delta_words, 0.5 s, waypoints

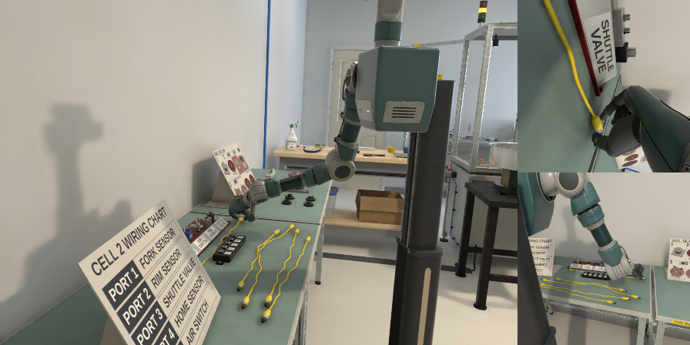R -61 518 1706, 15 71 69, -98 0 21, 13, tips 15 27 124, 15 66 125, 6 44 74, -10 40 66, -21 39 60. Base. Camera 535, 1 18 98, 100 -3 0

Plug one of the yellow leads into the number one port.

R down 5 near 1 tipaway 0t500500500i500500500m500500501r499500500l500500500 B500500500
